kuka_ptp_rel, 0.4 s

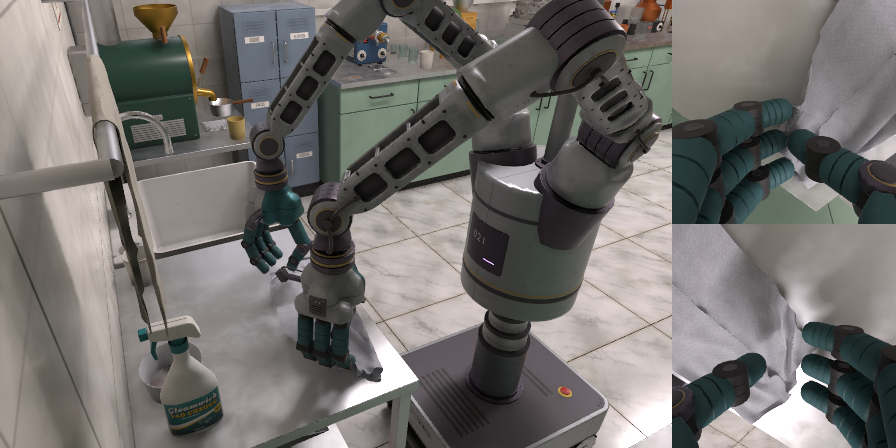R joints -23 55 -35 94 15 39 38, 715 -191 923, -3 2 -100, 65 -76 -3, 37, tips 0 -34 231, 37 31 234, 0 31 234, -37 32 234. L joints 10 50 14 93 -44 47 75, 730 187 932, 0 0 -100, -74 -67 0, 0, tips 0 18 230, 37 -4 232, 0 -9 235, -37 0 233. Torso joints 176. Camera 1034 856 1695, -36 -78 -52, -91 42 0

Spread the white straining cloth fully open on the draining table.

R: PTP_REL {A1 0.66, A2 1.65, A3 0.18, A4 -0.31, A5 1.37, A6 -1.26, A7 -0.96}
R: GRIP(38.4)
R: SET_thumb({thumb_x 0.0, thumb_y -1.0, thumb_z 1.1})
R: SET_index({index_x 0.0, index_y 0.8, index_z 1.0})
R: SET_middle({middle_x 0.0, middle_y 1.1, middle_z 0.7})
L: PTP_REL {A1 0.69, A2 0.19, A3 0.98, A4 0.01, A5 -0.96, A6 0.34, A7 0.62}
SET_torso({t1 0.9})
